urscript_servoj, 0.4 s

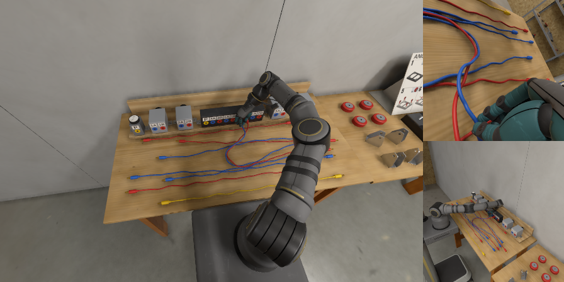R joints 46 79 67 56 -33 85 -116, 540 -73 908, 13 0 -99, -39 92 -5, 0, tips 21 35 103, 22 50 107, 6 47 106. Torso joints 591. Base. Head -9 55. Camera 7 148 1553, 57 -9 -82, -15 -99 0
servoj([0.7981, 1.3731, 1.1684, 0.9733, -0.5698, 1.4812, -2.0184])
rq_move(254)
set_thumb([0.021, 0.035, 0.103])
set_index([0.022, 0.050, 0.107])
set_middle([0.006, 0.047, 0.106])
set_torso([0.591])
set_base([0.000, 0.000, 0.0000])
set_head([-0.1507, 0.9584])

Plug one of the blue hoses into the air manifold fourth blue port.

servoj([0.7779, 1.3834, 1.1669, 0.9364, -0.5730, 1.4834, -2.0286])
rq_move(255)
set_thumb([0.015, 0.043, 0.100])
set_index([0.019, 0.035, 0.103])
set_middle([0.005, 0.038, 0.102])
set_head([-0.1497, 0.9581])
